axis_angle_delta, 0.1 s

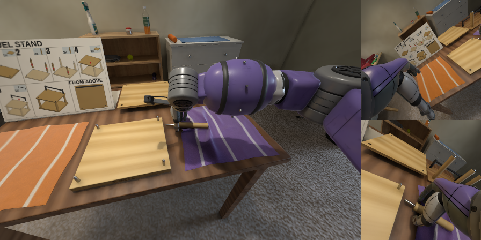R 592 -83 23, 1 3 -100, 97 -25 0, 44, tips 15 17 124, 21 76 125, 4 76 125, -12 77 121. L 343 422 292, 0 0 -100, -100 0 0, 96, tips 15 12 123, 21 -106 124, 4 -106 125, -13 -107 122. Base. Head -12 40. Camera 227 -18 349, 75 -16 -64, -21 -98 0

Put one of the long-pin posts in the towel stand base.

right position: 0.0 -0.3 -0.3; rotation: -0.98 0.22 -0.03 1.9; gripper: 4.4; thumb: 0.0 -0.1 0.0; index: 0.0 0.0 0.0; middle: 0.0 0.0 0.0; ring: 0.0 0.0 0.0
left position: 0.0 0.0 0.0
